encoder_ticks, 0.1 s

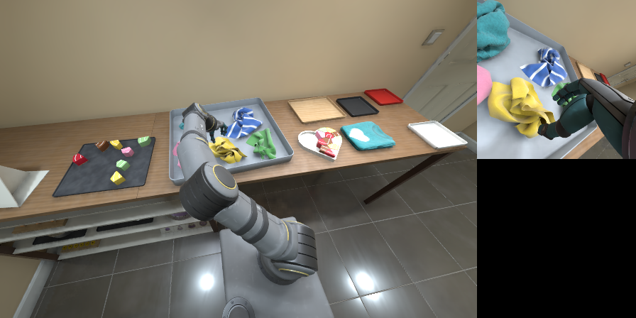R joints -69 46 -64 83 9 54 62, 550 143 166, -1 -1 -100, 71 -71 0, 50, tips 12 8 105, 17 70 106, 4 71 106. Torso joints 562. Base. Head -10 52. Camera 14 145 678, 61 -11 -79, -17 -98 0
1266,2575,1323,2995,2146,2668,2749,50,12,8,105,17,70,106,4,71,106,562,0,0,2048,1934,2639

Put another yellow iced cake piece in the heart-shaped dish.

1266,2575,1323,2995,2146,2668,2749,50,13,8,105,17,70,106,4,71,106,562,-6,58,2048,1933,2638
